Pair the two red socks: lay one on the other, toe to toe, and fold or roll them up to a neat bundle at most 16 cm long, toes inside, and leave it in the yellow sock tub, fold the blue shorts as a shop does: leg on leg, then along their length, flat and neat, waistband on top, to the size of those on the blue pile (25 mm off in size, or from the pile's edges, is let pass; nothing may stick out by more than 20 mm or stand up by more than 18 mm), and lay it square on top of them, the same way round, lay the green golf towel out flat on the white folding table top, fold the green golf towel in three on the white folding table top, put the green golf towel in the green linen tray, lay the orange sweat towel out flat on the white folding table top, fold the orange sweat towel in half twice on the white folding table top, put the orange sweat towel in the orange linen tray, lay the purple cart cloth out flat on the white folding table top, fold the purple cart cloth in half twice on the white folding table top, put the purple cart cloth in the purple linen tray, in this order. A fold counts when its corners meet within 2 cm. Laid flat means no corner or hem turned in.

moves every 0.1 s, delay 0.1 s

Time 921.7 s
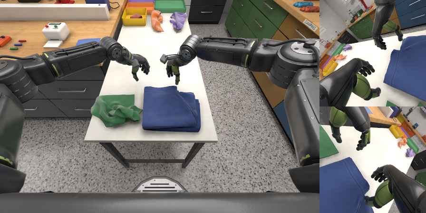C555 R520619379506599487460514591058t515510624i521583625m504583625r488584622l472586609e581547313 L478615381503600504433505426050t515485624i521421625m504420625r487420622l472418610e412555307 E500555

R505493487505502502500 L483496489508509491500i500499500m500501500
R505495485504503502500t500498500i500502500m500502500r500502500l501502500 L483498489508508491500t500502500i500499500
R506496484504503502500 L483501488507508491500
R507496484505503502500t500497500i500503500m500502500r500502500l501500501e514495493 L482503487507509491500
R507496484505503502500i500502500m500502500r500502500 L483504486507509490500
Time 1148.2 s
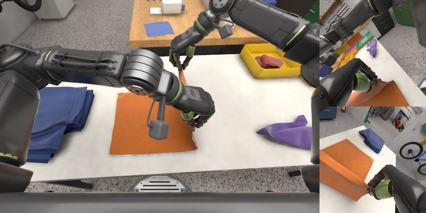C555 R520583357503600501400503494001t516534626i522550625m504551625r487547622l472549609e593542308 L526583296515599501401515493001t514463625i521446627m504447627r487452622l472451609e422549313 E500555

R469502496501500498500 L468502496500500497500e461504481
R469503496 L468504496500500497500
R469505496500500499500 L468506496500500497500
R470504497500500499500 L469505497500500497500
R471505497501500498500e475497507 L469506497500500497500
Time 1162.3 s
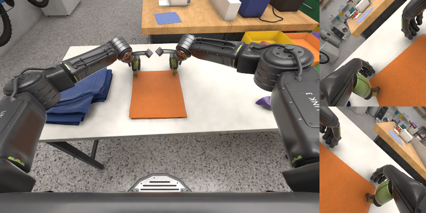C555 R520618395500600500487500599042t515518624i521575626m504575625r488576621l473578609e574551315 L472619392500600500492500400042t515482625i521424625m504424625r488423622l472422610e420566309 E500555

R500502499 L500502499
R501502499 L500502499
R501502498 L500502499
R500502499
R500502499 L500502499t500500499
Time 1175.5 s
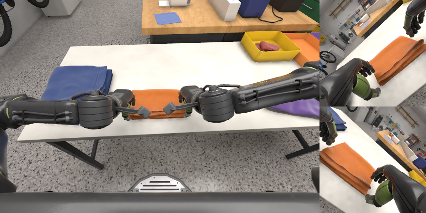C555 R526605326499599511486489598047t515516624i521578625m504578625r488579622l472581610e605543301 L474606322501599510492510401048t515485625i521422625m504422626r487421622l472420609e395568293 E500555

B496500500
B486500500
B474500500
B469499500
B477499500
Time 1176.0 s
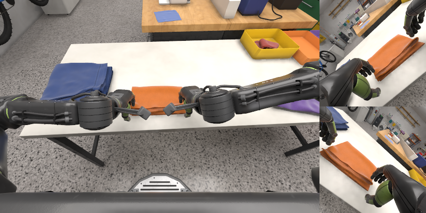C555 R526606324499599510486490599047t515516624i521578625m504578625r488579622l472581610e605543301 L474606321501599510492510401048t515485625i521422625m504422626r487421622l472420609e395568294 E500555

hold
hold
hold
R500501502499500500500
hold
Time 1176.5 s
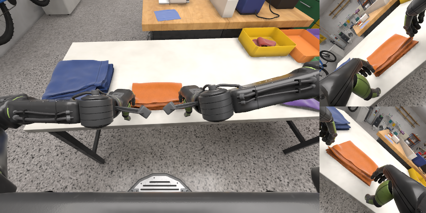C555 R526606325499599510486490599047t515516624i521578625m504578625r488579622l472581610e605543300 L474606322501600510492510401048t515485625i521422625m504422626r487421622l472420609e395568292 E500555

hold
hold
hold
hold
hold
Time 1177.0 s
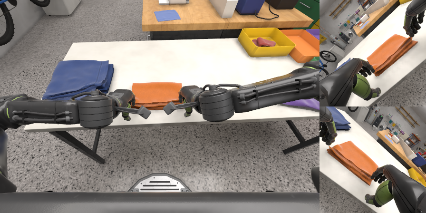C555 R526606326499599510486490599047t515516624i521578625m504578625r488579622l472581610e605543301 L474606322501599510492510401048t515485625i521422625m504422626r487421622l472420609e395568293 E500555

R500499501504500501500t501503500i500499500m500499500r500499500l500499500 L501499501504500500500t500499500i500501500m500501500r500501500l500501500
R501500504509500501500t501507500i500497500m500498500r500497500l500497500 L501500505509500499500i500500501r500503500l500503500
R502502507513500501500t500502500i500499500m500499500 L502502509513500499500t500494499i500502500m500502499
R501503509516500502500t500506500i500496500m500498500r500496500l500496500 L502503511516500499500t500495500i500504500m500504500r500504500l500503500
R500505511517500503500t500501500i500499500m500499500r500497500 L503505512517500498500t500497500i500502500m500502500l500503500
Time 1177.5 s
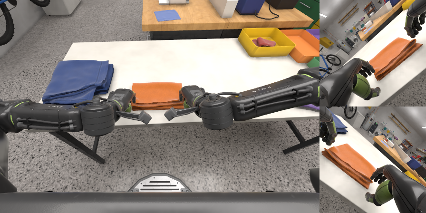C555 R526606329497597525486475596042t515520624i521576625m504577625r488576622l472578609e606546301 L475606326502597525492525403044t515482624i521423626m504423625r487424622l472422609e395571293 E500555

R500507511515500503500t500506499i500497500m500498500r500496500l500497500e497515501 L502506512516500498500t501494499i500504499m500503499r500503500l500503500
R500507510513500502500t499500500i500500501m500499500e497513502 L501507511513500499500t500499500i500501500m500501500r500502500e500509495
R500507509511500501500t500505500i500497500m500498500l500498500 L501508510510500499500t500495499i500504499m500502499r500502500l500502500e500505496
R501508510507501501500t500499500i500499500m500499500 L501508511507500499500t500501500i500500501m500500501
R501511509504501501500t501505499i500496499m500498499 L500510509504500500500t500494499i500503500m500502500
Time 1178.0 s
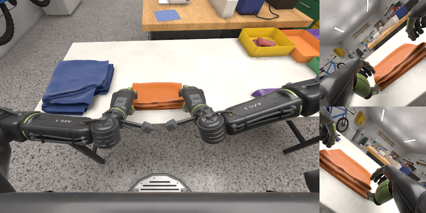C555 R526610336494588547488452587034t515524624i521573625m504574625r488572622l472574609e605554301 L476610333504588547493548412034t515477624i521428625m504427625r487428622l472426609e395576290 E500555

R500509508502500500500t500497500i500499500m500497500 L500508507t500500501i500499500m500500501
R500508506 L500507505501500500500t500494499i500503499m500502499
R500506503 L500506503t500503501i500501500m500501500
R500504501 L500504502i500501501
L501502500t500505501i500499501
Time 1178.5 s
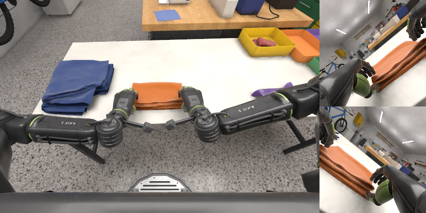C555 R526615340494587549488450586034t515522624i521571625m504571625r488572622l472574609e604558301 L475615337504587550493550414030t515474624i521429625m504428625r487428622l472426609e395579289 E500555

R500500500
L500499499t500501500
R500499499
hold
R500499501 L499499501
R500499504 L499499503
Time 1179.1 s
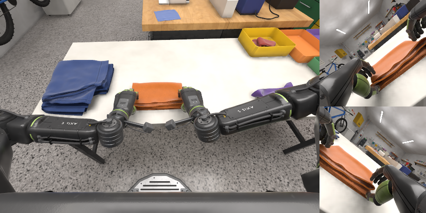C555 R526615340494587549488450586034t515522624i521571625m504571625r488572622l472574609e604558301 L476615337504587550493550414034t515478624i521428626m504429625r487428622l472426609e395579289 E500555

R499498506 L499499505
R499498507 L499498506500499500500
R499498508e498495502 L499498508
R499498509501500501500e498495502 L500498508
R499498510 L500498509
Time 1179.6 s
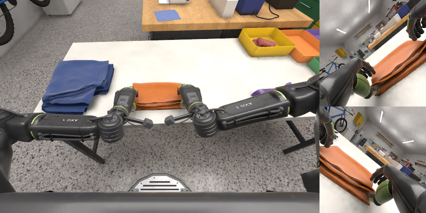C555 R526615344494587550488450586034t515522624i521571625m504571625r488572622l472574609e603558302 L475615341504587550494550414034t515478624i521428626m504429625r487428622l472426609e395578289 E500555

R499498510 L499498509
R499496509 L499497509
R499495509 L500495508
R500495508 L500494507
R500494506 L500493507
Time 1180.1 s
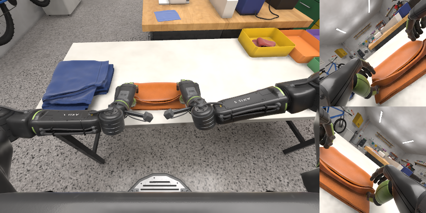C555 R525614350493586550489449586034t515522624i521571625m504571625r488572622l472574609e603556302 L475614346504587550494550413034t515478624i521428626m504429625r487428622l472426609e395577290 E500555

R500493504 L500493505
R499493503 L500493503
R500494502 L500494502
R500495501 L500495501e499495503
hold
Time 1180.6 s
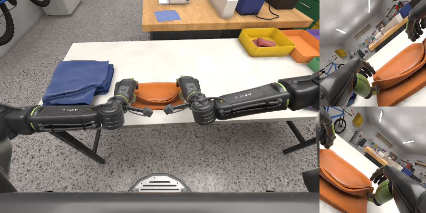C555 R525611352493586550489450586034t515522624i521571625m504571625r488572622l472574609e603555303 L475611349504587550494550413034t515478624i521428626m504429625r487428622l472426609e395575291 E500555

R500498499 L500498499
hold
hold
R500500500497500499500e498494502 L500500500498500500500
R500500501495500499500e498492502 L500500501496500500500
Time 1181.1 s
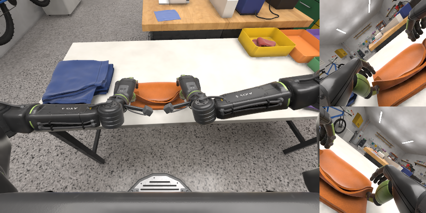C555 R525611352493587550489450586034t515522624i521571625m504571625r488572622l472574609e603554303 L475611349504587549494549413034t515478624i521428626m504429625r487428622l472426609e395574291 E500555

R499500501493500499500e499491502 L500500502494500500500
R499500501492499499500r500497500l500497500e499491501 L500501502492500500500i500501500
R500500501491499499500t500504500i500498500m500499500r500494500l500494500e499490501 L500501501491500501500
R500500502491500499500t500499500i500501500m499500500r500498500l500498500 L500500502491500501500t500499500i500502500r500505500l500504500
R500502501492500499500t500504500i500498500m500499500r500497500l500497500 L500502501492501501500i500501500m500501500r500501500l500501500
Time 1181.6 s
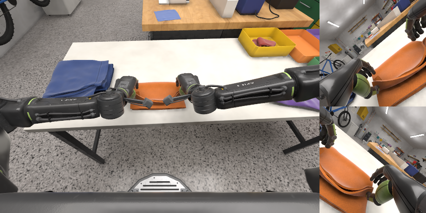C555 R525611353495593536487464592032t515524624i521571625m504571625r488568622l472570610e602548303 L475611349503593537493537407034t515478624i521429626m504429625r487428622l472426609e396571293 E500555

R499499500493500499500t500499500i500501500m500501500r500501500l500502500 L501500501493501500500i500502500m500501500r500503500l500503500
R500500500494500499500t500504500i500497500m500499500r500497500l500498500 L500501500494500500500t500499500i500500499m500502500r500499500l500499500
R500500500495500499500t500501500m500497500r500501500l500501500 L500501499495500500500i500502500m499500500r500502500l500502500
R500501499496500499500t500503500m500499500r500498500l500497500 L500500499496500501500t500495499i500503499m500501500r500505500l500505500
R500501499497500500500t500503500i500496500m500496500r500496500l500495500 L500500499497500501500t500495500i500504500m500505500
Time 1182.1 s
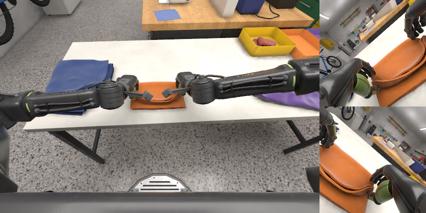C555 R525612353497597525487475596028t515526624i521569625m504569625r488567622l472569610e601545304 L475612350503597525493525404031t515476624i521431625m504430625r487431622l472429609e396569295 E500555

R501500498497500500500t500504500i500495500m500495500 L500501498498500500500i500505500r500505500l501505500
R501500496t500509500i500490500m500490500r500495500l501494500 L500501496498500500500t500492500i500509500m500510500r500506500l501506500
R501500495499500499500t500502500i500499500m500499500l501498500 L500500494t500498500i500501500m500501500r500503500l500503500
R501501494t500506499i500497499m500499500r500496500l500497500 L500499494499500500500t500493498i500503499m500502499r500504500l500504500
R501500495499500500500t500503500i500495500m500495500r500494500l500494500 L499500496t501489497i500505499m500503499r500504500l500504500
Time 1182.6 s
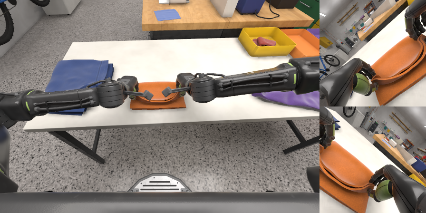C555 R525613351498598521487479597015t515532624i521562625m504563625r488561622l473563610e601545304 L475613348502598522492522403016t515469624i521439625m504437625r487439622l472437610e397568295 E500555

Ri500496500m500495500 L500500497i500506499
Ri500496500m500495500r500494500l500494500
Rt500503500i500495500m500495500r500494500l500494499 Lt500494499i499504499r500502500l500502500
Rt500504500m500495500r500494500l500494500 Lm500502500
Ri500495500m500495500r500494500l500494500 Lm500502499
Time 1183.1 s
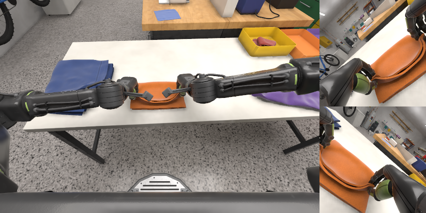C555 R525613351497598520487480597006t515535624i521556626m504556626r487552622l472554609e602545304 L475613347502598521493521403006t516462623i521441625m504440625r487444622l472442610e396568295 E500555

Rt500506500i500493499m500494500 Lt500494498i500505498m500503499r500502500l500502500
Rt500507500i500493499m500494500 Lt500493498i500506498
Rt500503499i500492498m500493499r500498499
Rt500509497i499494498m500496498
Rt500515496i499492497m501494497
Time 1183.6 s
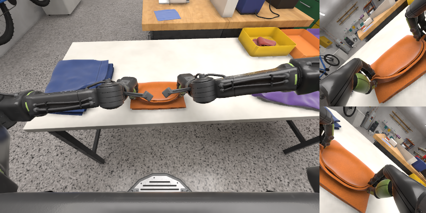C555 R525613351497598520487480597003t515534626i522552626m504552627r487547622l472549610e602545304 L475613347502598521492521403005t516461623i521441625m504441625r487446622l472444610e396568295 E500555

Rt501520494i499491496m501494496
hold
Rt501519494
R500498499 L500498499
R500494499499500500500m500493497 L500493500499500500500e501492502
R500488501498500500500 L499486502497500501500
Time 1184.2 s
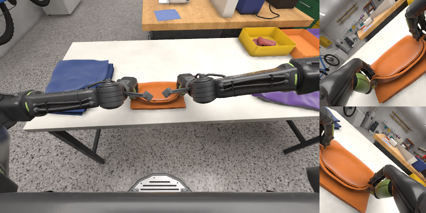C555 R525613351497598520487480597002t516536626i522553626m504553627r487547621l472549610e602545304 L475613347502598521492521403005t516461623i521441625m504441625r487446622l472444610e396568295 E500555

R500482504497500500500 L499481506496500501500
R500478507496500499500 L500478508495500501500
R499475512495501499500 L500474512494500501500
R499475516494500499500e493479501 L499474517494500501500m500503500r500501500
R499476521494500499500 L498477522495500500500
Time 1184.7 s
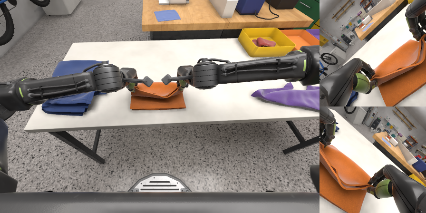C555 R525604354498599513487487598002t516536626i522553626m503553627r487547621l472549610e601538304 L474604351501599513492513401005t516461623i521441625m504441625r487446622l472444610e398562298 E500555

R498479525495500499500 L498480525495500500500m500503499l500501500
R498485528496500500500 L498485527496500500500i500506499e510487509
R499491528497500500500 L499490528497500500500t501492498
R498495529497500500500 L499494529497500500500
R498497530497500499500 L499496530497500500500t501491497i500506498m501503499r500501500l500501500
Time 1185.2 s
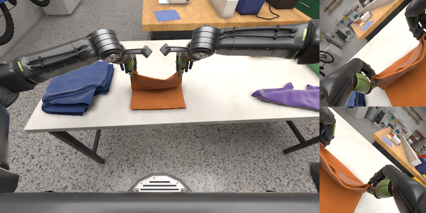C555 R524595369499600503487497599002t515536626i522553626m503553627r487547621l472549610e593532307 L473595366500600503492503400004t516462624i521443625m504442625r487447622l472445610e404555304 E500555

R498498530498500499500 L498498530498500501500i500507498m501504499
R498501530498500500500e480505510 L497500530498500501500
R498506529498500500500e478508510 L498505529498500500500r500501500
R499509529499500500500e477512510 L499509528499499500500t500490497l500501500
R499514527498500500500 L499514526499499500500
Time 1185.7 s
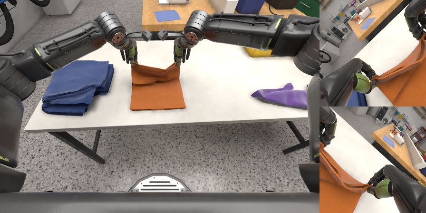C555 R523597386500600498486502599002t516536626i522553626m503553627r487547621l472549610e582536312 L472596383500600497492497400004t516462624i521443625m504443625r487448622l472446610e414555309 E500555

R499514525498500500500i498490497 L498514525498500500500
R498517522498500499500 L498517523498500500500
R498519521498501499500 L499520521498500501500i499507498r500501500
R499522519 L499522519498500501500
R500523516499500500500 L499523516499500500500
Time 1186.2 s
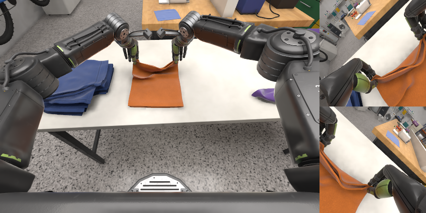C555 R522606399501600492487508599002t515535626i522551626m503552627r487547621l472549610e567546316 L471606396499600492492492401004t516462624i521443626m504443625r487449622l472447610e427558313 E500555

R500521512 L500522512m500504499
R499518508 L500518508
R499513504 L499513505l500501500
R500509501 L499509502t500489497
R501505500 L500503500
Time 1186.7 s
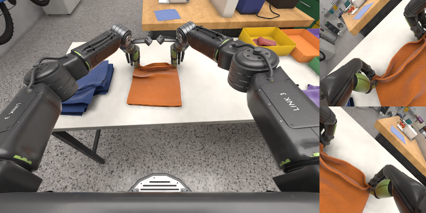C555 R521616405501600491487509599002t515535626i522551626m503552627r487547621l472549610e558554316 L471616402499600491492491401003t516462624i521444626m504444625r487449622l472447610e433562314 E500555

Lt501489496
Rm501493497 L500499499t501488496i500508497r500501500
hold
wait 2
R501498497
hold
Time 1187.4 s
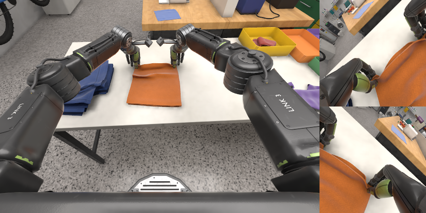C555 R522618405501600492487508599002t515535626i522551626m503552627r487547621l472549610e556555316 L471617402499600492492492401003t516462624i522444626m504444625r487450622l472448610e434562314 E500555

hold
hold
R500499499501500500500t501519494 L500499500501500500500t500489496
R500498500502500500500t501515495i499494497m501496497r500503501l500502500 L500498501502500500500t500493497i499505498m500502499r500497500l500498500e503497501
R500498501503500500500t500504497i499504499m500505498r500508500l499507500 L500498502503500500500t499501499i499498499m500497499r500492500l500494500e502497501
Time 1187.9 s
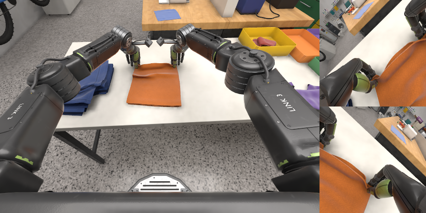C555 R522618406501600493487507599002t515535626i522552626m503552627r487547621l472549610e557555316 L471618403499600493492493401003t516462624i522443626m504444625r487450622l472448610e434563314 E500555

R500498502504500501500t500504498m500504498l501507500 L500497504504500500500t499506500i499495500m500495500r501493499l500490500
R500499503504500501500t500491498i500516499m500515499r500516500l500515500 L501498504504500500500t499514501i500487500m500487500r500483500l500487500
R500497503505500501500t500497500i500508499m500507500r500508500l500507500 L501496505504500499500t499510501i500493500m500493501r500491500l500494500
R500497503505500501500t500484499i500518498m501515499r500511500l500514500 L501497505505500499500t500516500i500486500m500486500r500485500l500485500
R500497503505500501500t500495500i500505500m500504500r500507500l500507500 L500497504505500500500t500504500i500497500m500497500r500495500l501493500
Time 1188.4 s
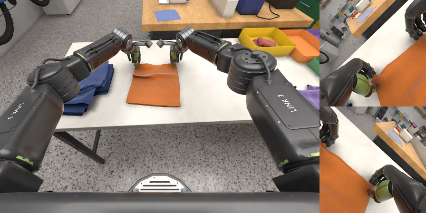C555 R521618408500600500487500599018t515531624i521564625m504564625r487561621l472562610e559555316 L471617406500600500492500400025t515473625i521433625m504434626r488434622l472435610e434562314 E500555

R500497503504500500500t500486500i500513500m500513500r500513500l499516500 L501497503504500500500t500512500i500488500m500488500r500486500l500487500
R500498502503500500500t500495500i500503501m500505500r500509500l500508500 L501498503504500500500t500502500i500498500m500497500r500495500l501495499
R500498501503500500500t500491500i500508500m500509500r500511500l501511499 L501498502t500509500i500491500m500490500r500490500l500489499
Rm500505500r500507500 L500498500502500500500
R500498499i500504500 Ll500495500
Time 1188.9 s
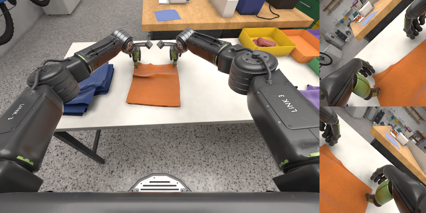C555 R521617411500600507487493599044t515517624i521577625m504576625r487576621l472579609e559555316 L471617409500600506492506400048t515484625i521422626m504422626r488421622l473419609e433563314 E500555

Ll500498500
hold
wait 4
L501498498
hold
hold
